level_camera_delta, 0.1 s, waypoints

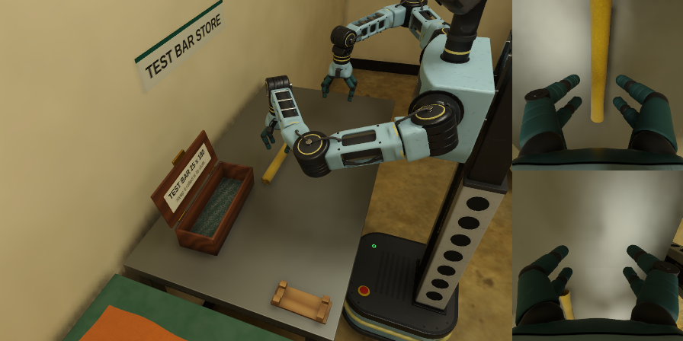R 269 728 1258, 0 100 0, 92 0 -39, 79, tips 19 -48 131, 19 48 131, -19 48 131, -19 -48 131. L 30 773 1015, 1 100 -1, -91 1 41, 48, tips 19 32 131, 19 -32 131, -19 -32 131, -19 32 131. Base. Camera 849, -4 66 75, 100 7 0

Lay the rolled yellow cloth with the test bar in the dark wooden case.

R500501501500499500500t500500500i500500500m500500500r500500500 L500540505500499500502t500501500i500498500m500499500r500502500 B500500500
